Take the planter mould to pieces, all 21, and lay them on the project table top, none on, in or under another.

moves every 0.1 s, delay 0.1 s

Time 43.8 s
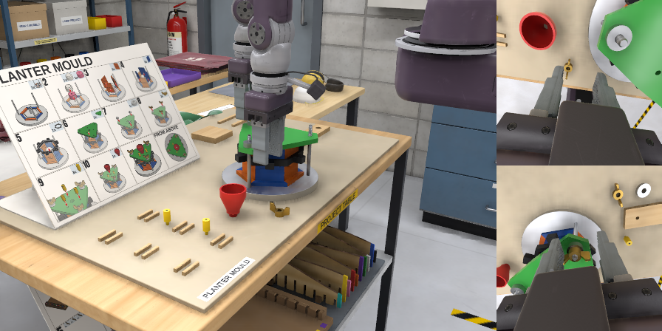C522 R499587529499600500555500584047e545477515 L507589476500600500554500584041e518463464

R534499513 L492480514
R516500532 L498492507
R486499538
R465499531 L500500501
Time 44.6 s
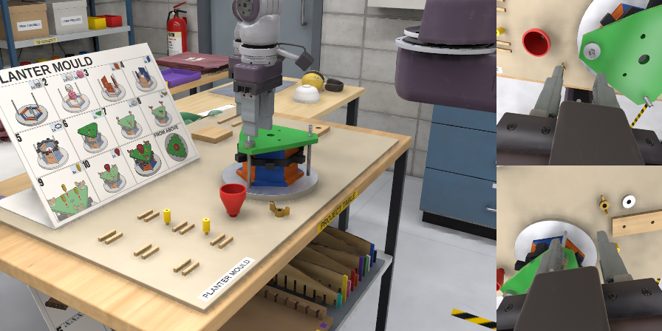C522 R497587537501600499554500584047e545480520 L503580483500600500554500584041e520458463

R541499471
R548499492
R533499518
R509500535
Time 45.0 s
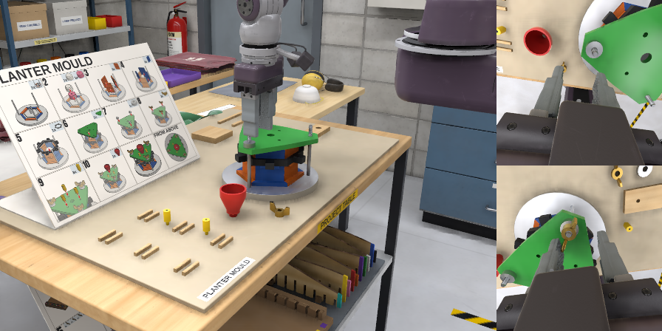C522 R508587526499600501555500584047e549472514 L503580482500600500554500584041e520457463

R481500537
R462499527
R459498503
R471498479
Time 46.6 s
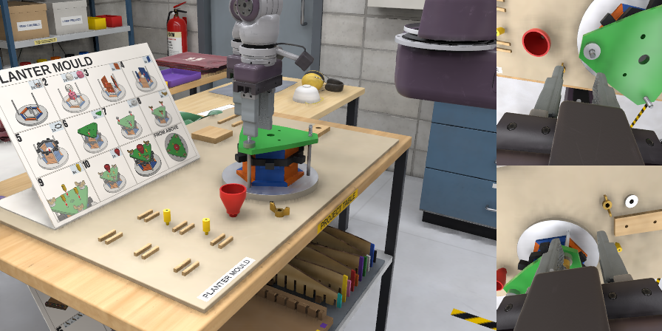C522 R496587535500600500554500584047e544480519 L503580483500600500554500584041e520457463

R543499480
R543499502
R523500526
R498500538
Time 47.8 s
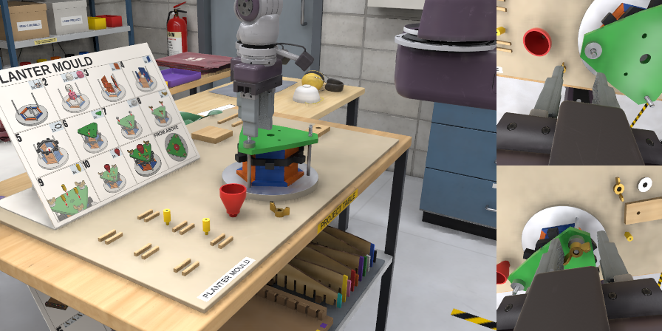C522 R502586527500600500555500584047e546475514 L503580482500600500554500584041e520457463

R516500506
R505500504
hold
hold
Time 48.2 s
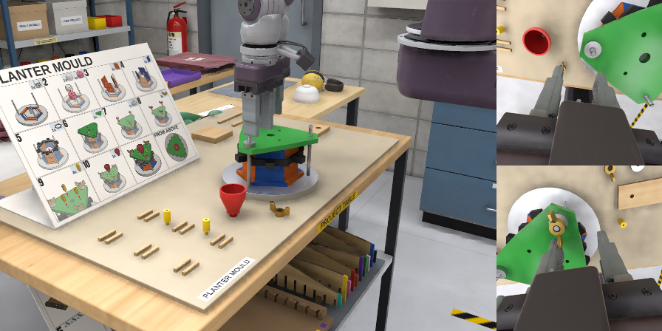C522 R509586527499600500554500584047e549471515 L503580482500600500554500584041e520457463

hold
hold
R502499500
R502499500 L502499500
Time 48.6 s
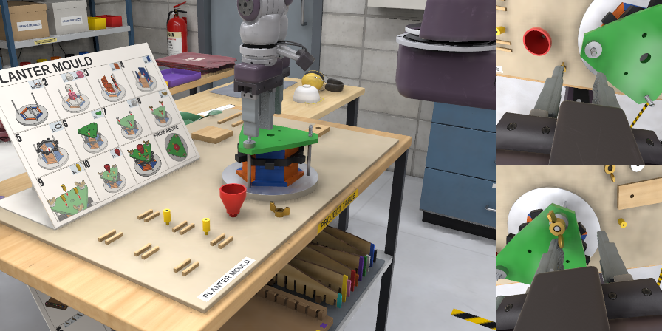C522 R509586527500600500554500584047e549471515 L503580482500600500554500584041e520457463

hold
R501499499
L501499499
hold
R494500497
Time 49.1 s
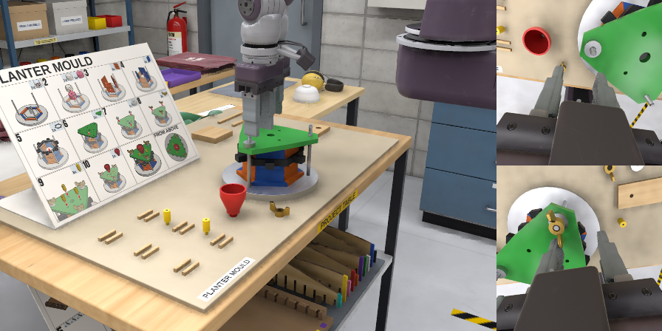C522 R510586527500600500554500584047e549471515 L504580482500600500554500584041e520457463

R480500492
R475500492
R481500500
R490499505
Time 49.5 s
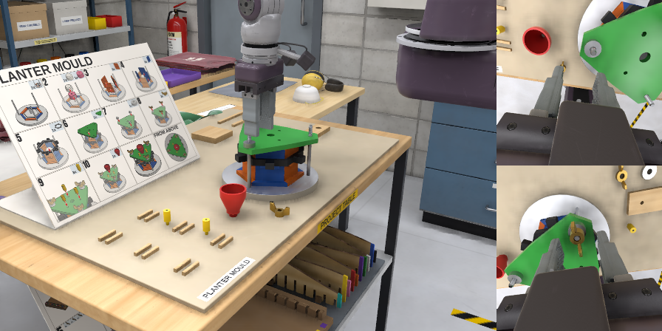C522 R502586525500600500554500584047e546474513 L504580482500600500554500584041e520457463

R497499504
hold
hold
R501499499500500500460
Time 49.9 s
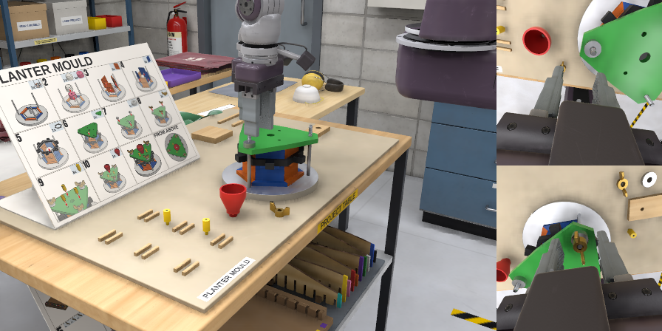C522 R500586526500600500554500584047e545476514 L504580482500600500554500584041e520457463

R501499499500500500460
R501499500500500500468
hold
R500492500 L499500502
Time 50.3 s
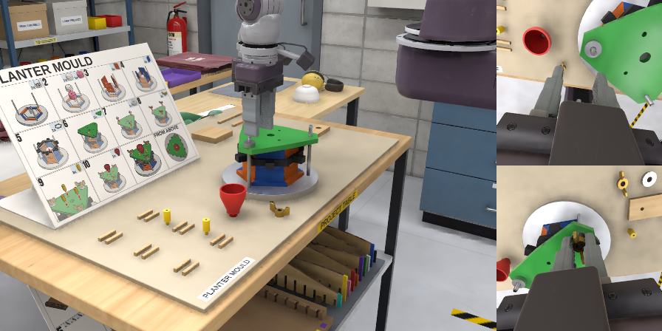C522 R500586526500600500554500584017e545476514 L504580482500600500554500584041e520457463

R500480500 L496501508
R497479509 L492502513
R492491525 L490503517
R489512533 L491503515
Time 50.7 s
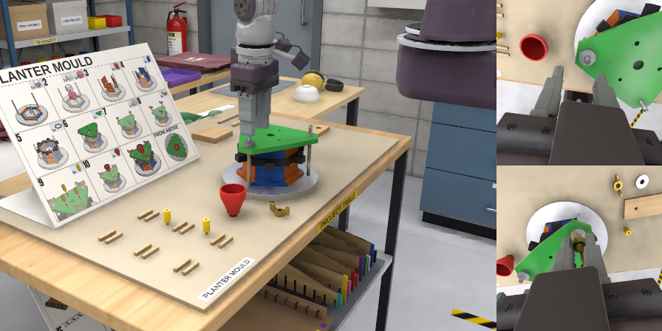C522 R499580529500600500554500584017e546472514 L501581486500600500554500584041e519459465

R490532528 L495502508
R493544519 L499500502
R496548514
R497547512
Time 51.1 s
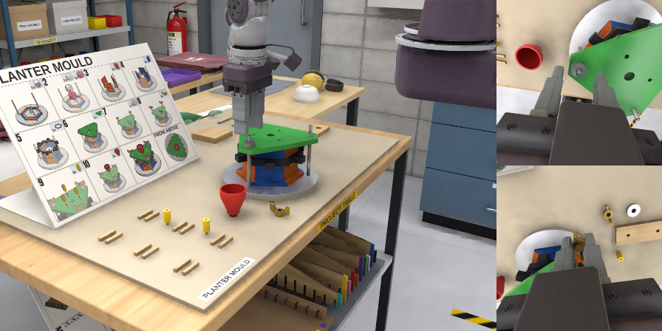C522 R495592539501600499555500584017e543486521 L499582489500600500554500584041e518461466

R496545512
R497534509
R499517504
hold
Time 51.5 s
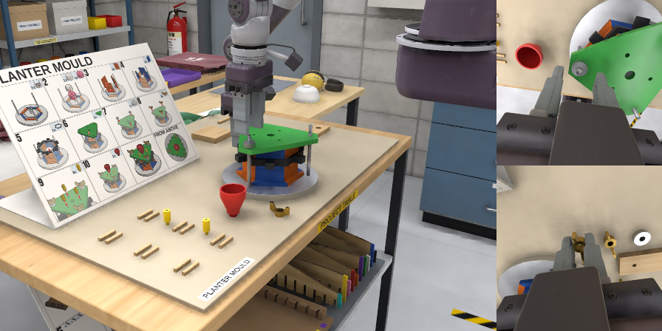C522 R494610544501600500555500584017e542505524 L499581489500600500554500584041e519461466

hold
hold
hold
hold
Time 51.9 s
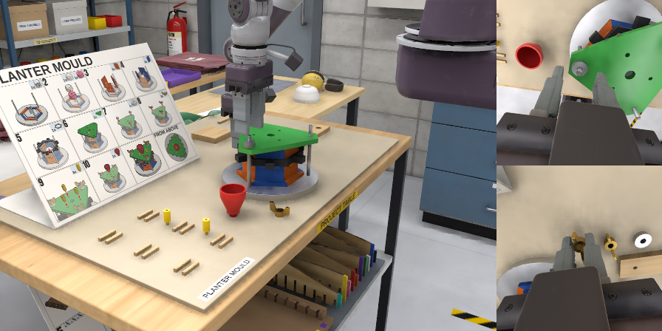C522 R494611544500600500554500584017e542506524 L499581489500600500554500584041e519461466

R500500500 L500500500
hold
hold
hold
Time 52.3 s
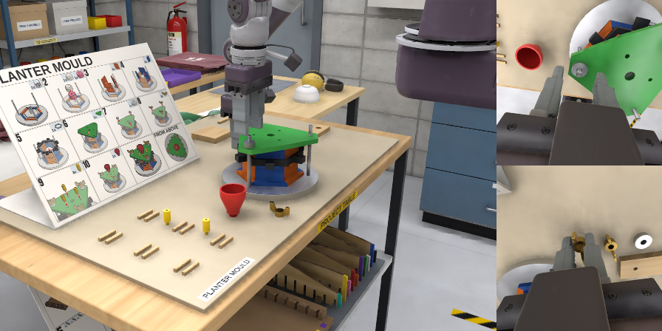C522 R494611544500600500555500584017e542506524 L499582489500600500554500584041e518461466

hold
R501507500 L501508500
R501514500 L501516500
R501513500 L501517500
R500508500 L501513500
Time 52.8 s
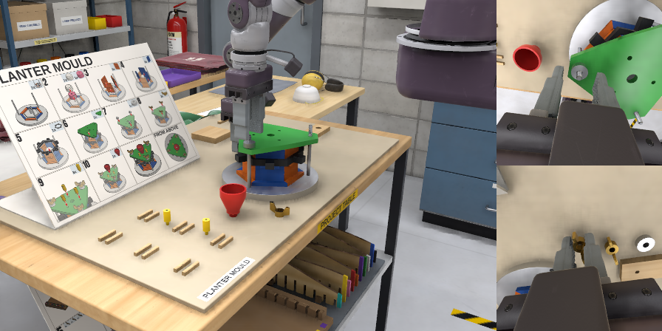C522 R494614544501600500555500584017e542510524 L499585489500600500554500584041e517464468

R501503499 L502508499
R502501499 L501503499
hold
hold
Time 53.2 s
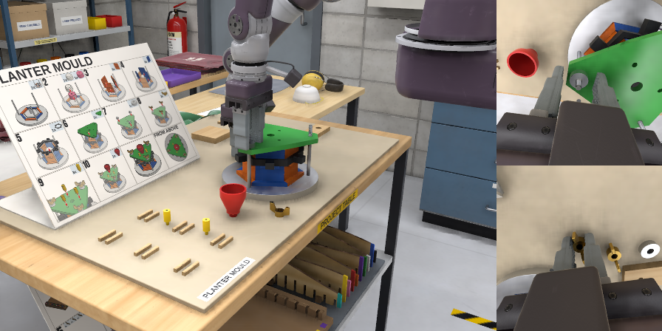C522 R493616545500600500554500584017e542512524 L499589489500600500554500584041e517467469

hold
R501500499500500500514 L501500500500499500460
hold
L501499499500500500500
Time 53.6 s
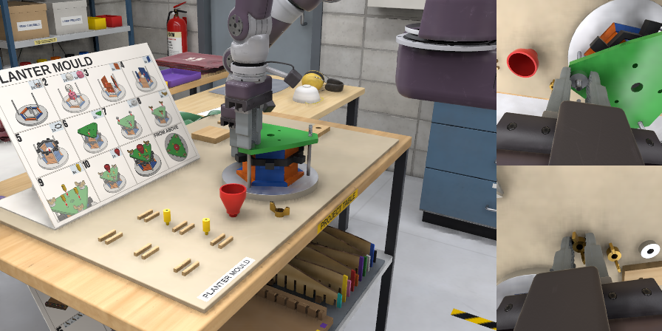C522 R494617544500600500554500584031e542512524 L499589489500600500554500584023e516467469

L501499499
R501493499 L501493499
R502484499 L501481500
R503473497 L501468499
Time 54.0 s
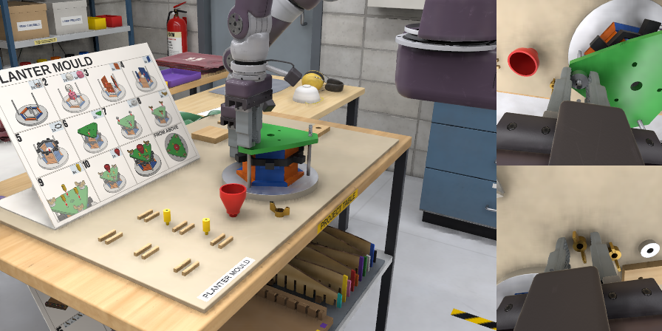C522 R493615545500600500554500584031e542512524 L499588489500600500554500584023e517467469

R504465494 L502458496
R504460491 L503470487
R505459490 L505499475
R505459490 L507524467
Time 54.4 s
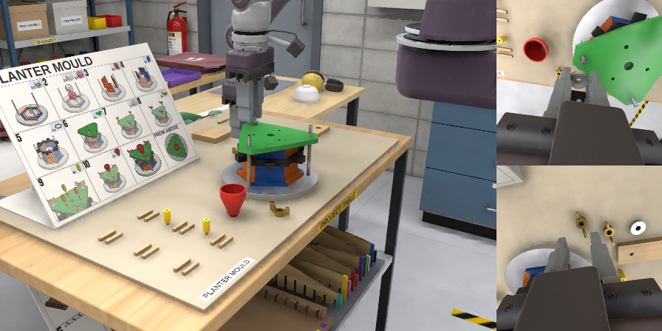C522 R494601542499600500554500584031e542497523 L500575486500600501554500584023e520455463

R504460490 L506534466
R506462486499500499511 L507536466
R509467479 L507536467
R512477473e504484492 L508536467e478530497
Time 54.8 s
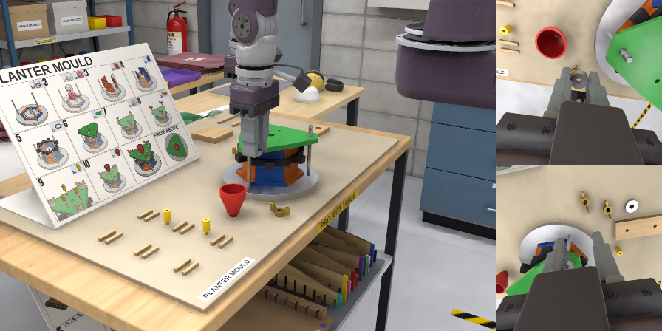C522 R496585537499600500555501584042e544481520 L502590472501600500554500584023e514463461

R513492469 L507536468e477533496
R510501474 L507537470
R506502487 L506536473
L504527481
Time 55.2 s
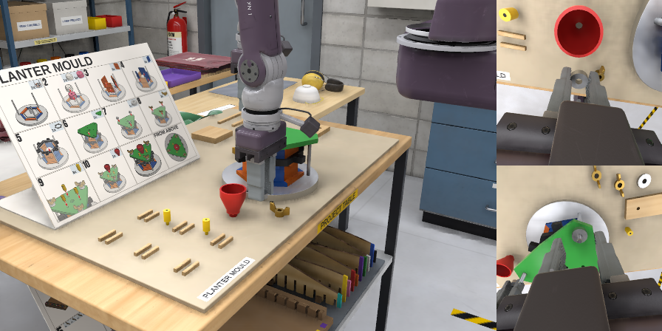C522 R500582526500600500554500584042e547474514 L504605459501600500554499584023e505476459

R501499500 L503512491
hold
hold
hold
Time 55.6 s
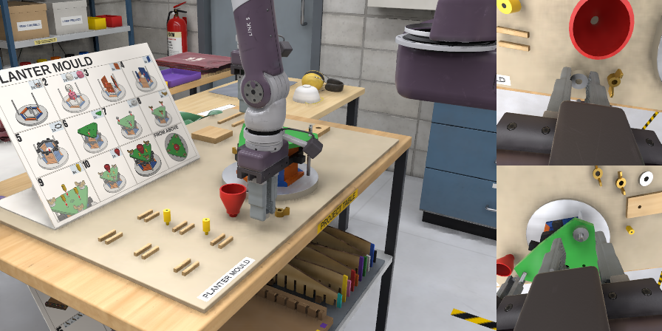C522 R500582526500600500555500584042e547474513 L505610456500600500554500584023e502483457

hold
R501509500 L500508500
R501517501 L500515500
R501518501 L501514500
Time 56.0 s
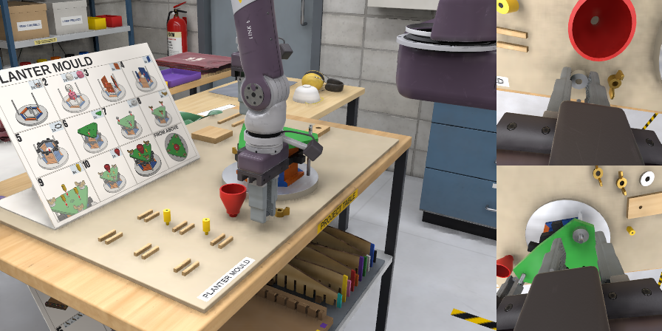C522 R500585526500600499554500584042e547475514 L505613456500600500554500584023e502485457

R501514501 L501508500
R501508500 L501504500
R502504499
hold
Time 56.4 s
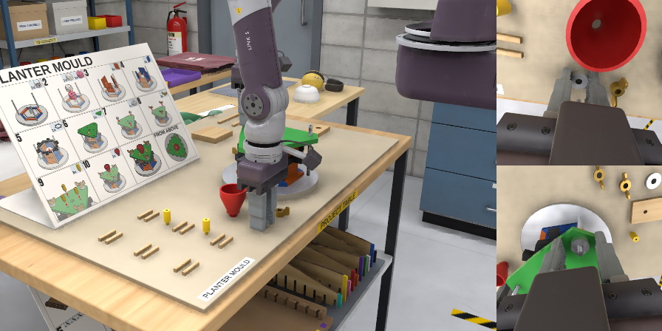C522 R500590527500600499554500584042e545480514 L505616456500600500554500584023e501489457

hold
hold
R501499500501500500460 L501502500500500500514
R501499500
L501501500
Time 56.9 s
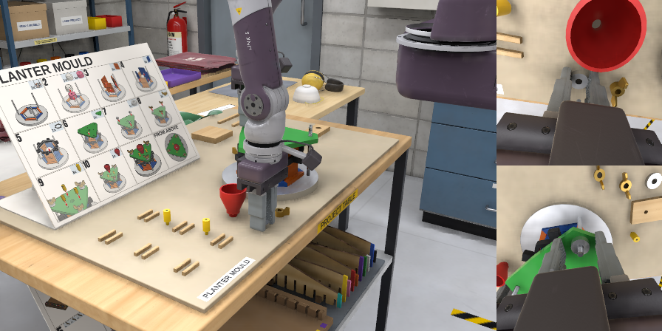C522 R500590526500600500554500584030e545480514 L505616456500600500554500584034e501489457

hold
R501497500 L501498500
R501485500 L501490500
R502471501 L501478502
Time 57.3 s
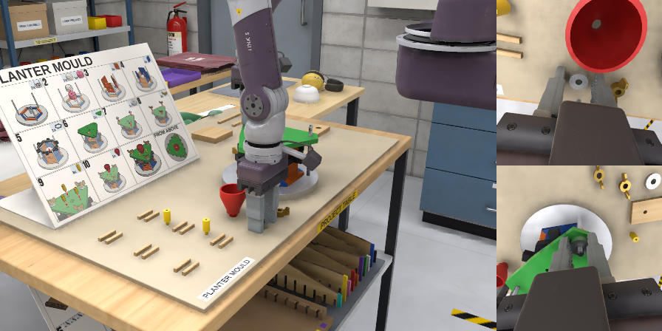C522 R500589527500600500554500584023e545480514 L505616456500600500554500584037e501489457

R503459504 L499468507
R504459511 L496463513
R506486525 L493463519500501500500
R507517538 L491464525499501500463
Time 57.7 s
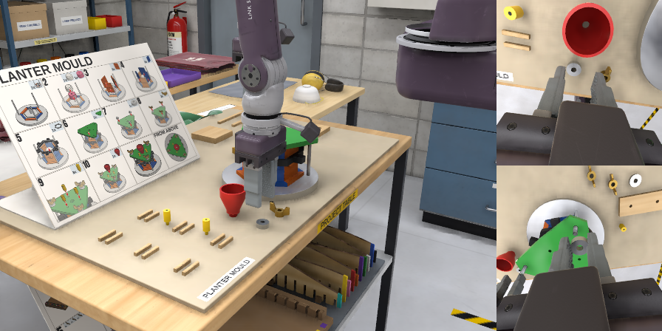C522 R501574530499600501554500584023e549469514 L504603459500600500554500584037e504478458

R507535544 L489466528
R507538544500500501500 L489467528
R509538543 L490467527500501500500
R509537542 L491469527
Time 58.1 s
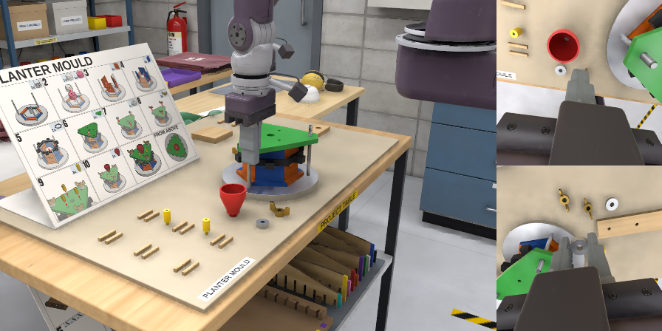C522 R503589547500600499554501584023e548479525 L499589471500600499555501584000e511465459

R509537543 L490478528
R508537543 L489490527
R507536541 L493497518
R506531536
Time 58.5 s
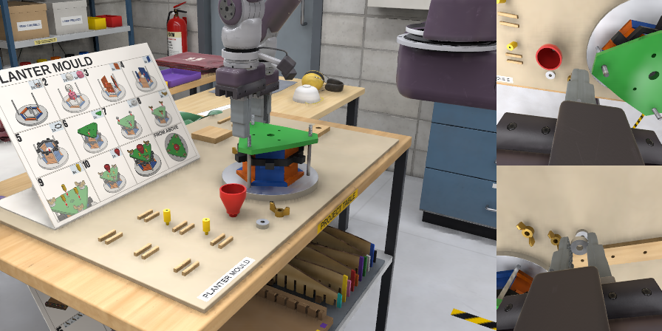C522 R507604565500600499554501584023e549496536 L495582482500600500555500583000e515460462

R505519521 L500499500
R503506507
hold
hold
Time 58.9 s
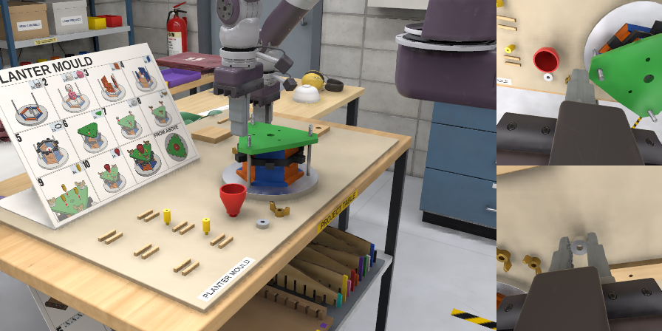C522 R508611573500600500554500584023e551507541 L494581483500600500555500583000e515460462

hold
hold
R501507500
R502514499
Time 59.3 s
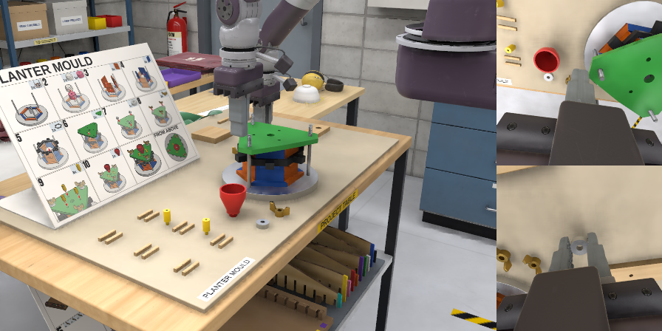C522 R508611573500600500554500584023e551508541 L494582483500600500555500583000e515460462

R502514499
R501508499
R500503499
R500501499500500500514
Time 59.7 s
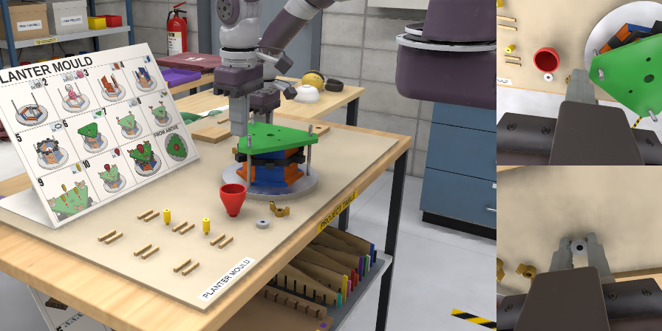C522 R509617573500600500554500584023e551513541 L494582482500600500555500583000e515460462

hold
R501500499
hold
R501497499
R501486498
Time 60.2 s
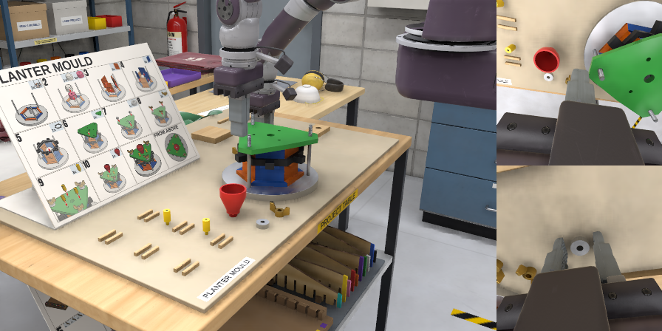C522 R508617573500600500554500584037e551514541 L494582482500600500555500583000e515460462

R502473495
R506466481
R511466465
R514469455
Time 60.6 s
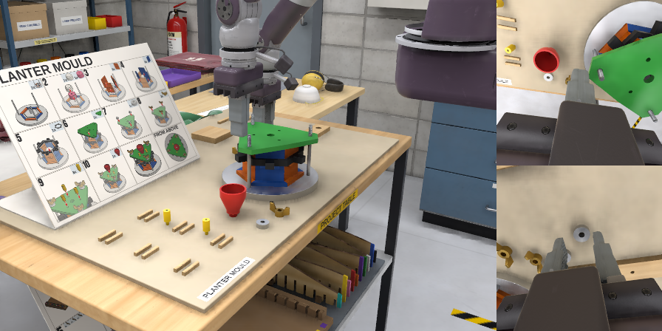C522 R509609570499600500554500584037e551502540 L494582483500600500555500583000e515460462

R515471452500500499463
R515473451
R514473451499501499500
R514473452
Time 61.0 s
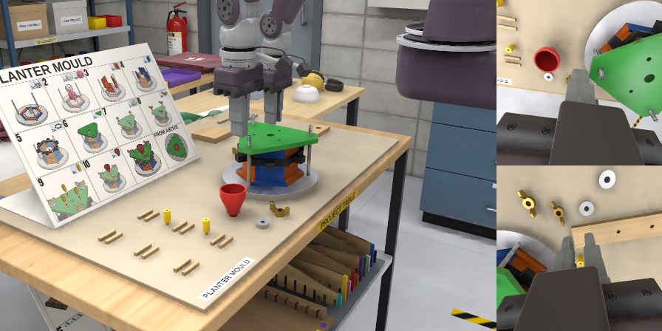C522 R514596551499600501554500584001e551482530 L494582482500600500555500583000e515460462

R514473452
R514475454
R513478460
R508487475
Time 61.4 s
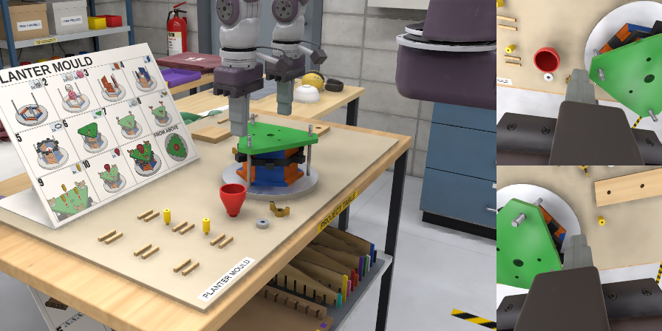C522 R519585531499600501555500583000e554468518 L494582482500600500555500583000e515461462

R504495490
hold
hold
R501511500500501500500 L501511500
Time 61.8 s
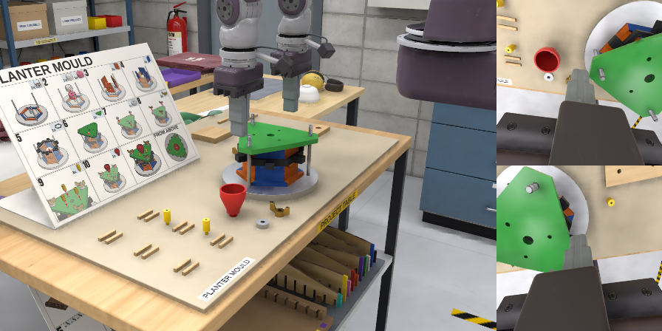C522 R521582525500600500555500583000e555464514 L494582482500600500555500583000e515461462

R501521500 L501522499
R501523500 L501524499
R499518499 L501518500
R499511497 L503511502
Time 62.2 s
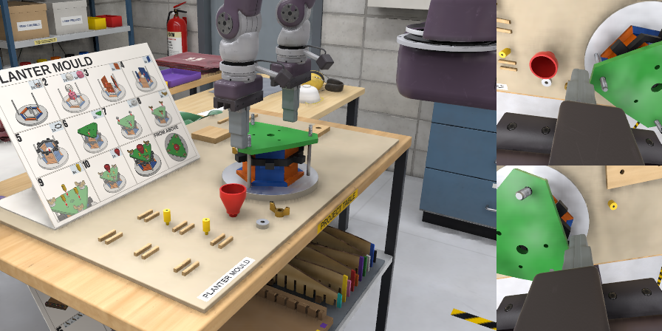C522 R521589525500600500556500583000e553470515 L494589482500600500555500583000e512466465

R499505494 L505505504
R497501493 L506501506
R496499493 L506500506
R497499495 L504499504
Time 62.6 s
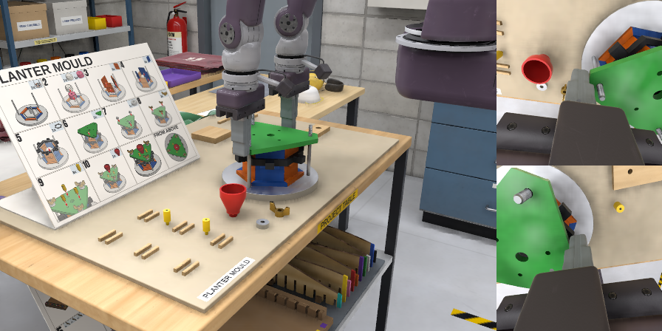C522 R520593524500600500556500583000e551473514 L495592484500600500555500583000e513469467

R498497496 L503497503
R498486496 L503487503
R498472497 L503473504
R498457497 L504458504
